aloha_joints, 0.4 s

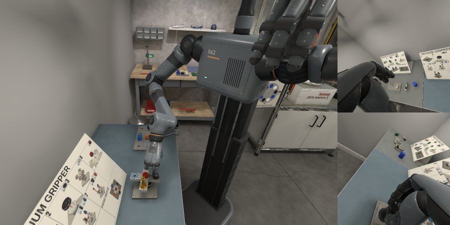R joints 20 44 -65 113 12 -50 42, 446 -42 114, -1 0 -100, 81 59 -1, 15, tips 16 30 123, 25 62 125, 6 60 124, -13 42 57. L joints 60 100 -14 111 -81 94 -146, 435 255 660, 0 0 -100, -100 0 0, 96, tips 17 13 122, 29 -106 123, 6 -107 125, -18 -107 121. Torso joints 892. Base. Camera 743 333 700, -59 -62 -51, -74 67 4
[1.048, 1.752, -0.250, 1.930, -1.407, 1.639, -2.541, 1.00, 0.017, 0.013, 0.122, 0.029, -0.106, 0.123, 0.006, -0.107, 0.125, -0.018, -0.107, 0.121, 0.341, 0.770, -1.139, 1.972, 0.207, -0.870, 0.738, 0.15, 0.016, 0.030, 0.123, 0.025, 0.062, 0.125, 0.006, 0.060, 0.124, -0.013, 0.042, 0.057, 0.892, 0.000, 0.000, 0.000]

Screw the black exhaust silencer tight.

[1.052, 1.745, -0.255, 1.925, -1.413, 1.641, -2.543, 1.00, 0.017, 0.013, 0.122, 0.029, -0.106, 0.123, 0.006, -0.107, 0.125, -0.018, -0.107, 0.121, 0.140, 0.330, -1.009, 1.791, -0.350, -1.466, 1.426, 0.00, 0.019, 0.043, 0.120, 0.024, 0.056, 0.123, 0.006, 0.057, 0.123, -0.013, 0.043, 0.057, 0.891, 0.000, 0.000, 0.000]
